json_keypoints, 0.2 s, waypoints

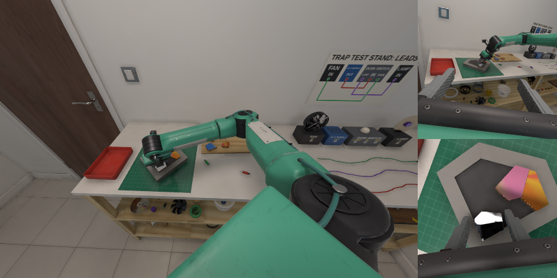R 628 -127 907, 42 -7 -90, -17 -99 0, 59. L 364 393 1133, 43 -90 -7, -90 -43 2, 110. Base. Head -37 41. Camera 121 -50 1455, 60 -46 -66, -61 -79 0
{"right": {"points": [576.8, -118.6, 1015.7, 634.3, -88.5, 907.3, 620.9, -166.4, 907.3]}, "left": {"points": [312.6, 501.5, 1141.8, 305.1, 365.4, 1134.5, 422.5, 421.1, 1132.4]}, "base": [0.0, 0.0, 0.000], "head": [-0.653, 0.714]}

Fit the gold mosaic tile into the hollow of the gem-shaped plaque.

{"right": {"points": [574.6, -137.4, 1038.3, 630.7, -105.9, 929.6, 618.7, -184.0, 929.5]}, "left": {"points": [312.4, 501.6, 1141.8, 304.9, 365.5, 1134.4, 422.3, 421.3, 1132.5]}}
